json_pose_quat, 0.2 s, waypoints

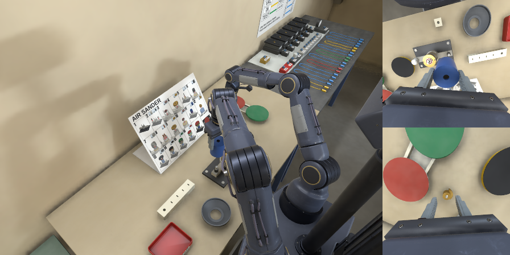R 579 -405 62, 0 0 -100, -65 76 0, 46. L 419 -54 217, 0 0 -100, 30 95 0, 58. Base. Camera 89 508 969, 44 -54 -72, -77 -63 -1
{"right": {"position": [0.579, -0.405, 0.062], "rotation": [0.000, 0.345, -0.939, 0.001], "gripper": 0.046}, "left": {"position": [0.419, -0.054, 0.217], "rotation": [0.001, -0.151, -0.989, -0.002], "gripper": 0.058}, "base": [0.000, 0.000, 0.000]}

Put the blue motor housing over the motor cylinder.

{"right": {"position": [0.579, -0.404, 0.062], "rotation": [0.002, 0.348, -0.937, 0.001]}, "left": {"position": [0.408, -0.102, 0.227], "rotation": [-0.002, -0.150, -0.989, 0.000], "gripper": 0.046}, "base": [0.000, 0.000, -0.001]}
